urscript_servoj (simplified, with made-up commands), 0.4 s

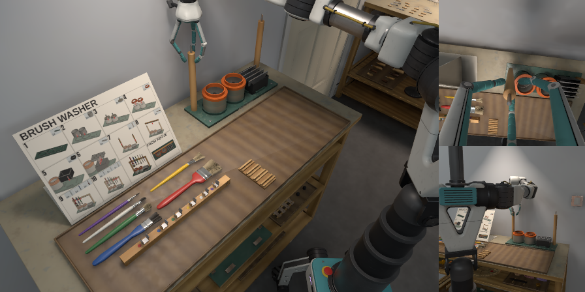R joints 93 51 -73 41 -104 102 -35, 645 -525 243, 0 -1 -100, -92 -39 1, 34, tips 0 -23 200, 21 12 200, -20 11 199. Torso joints 386. Base. Camera 532 499 851, 0 -70 -72, -100 -2 2
servoj([1.6159, 0.8870, -1.2753, 0.7076, -1.8154, 1.7825, -0.6048])
rq_move(205)
set_thumb([0.000, -0.023, 0.200])
set_index([0.021, 0.012, 0.200])
set_middle([-0.020, 0.011, 0.199])
set_torso([0.386])
set_base([0.000, 0.000, 0.0000])

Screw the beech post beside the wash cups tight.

servoj([1.6173, 0.8820, -1.2758, 0.6997, -1.8155, 1.7852, -0.6111])
rq_move(207)
set_index([0.021, 0.011, 0.199])
set_middle([-0.018, 0.011, 0.199])
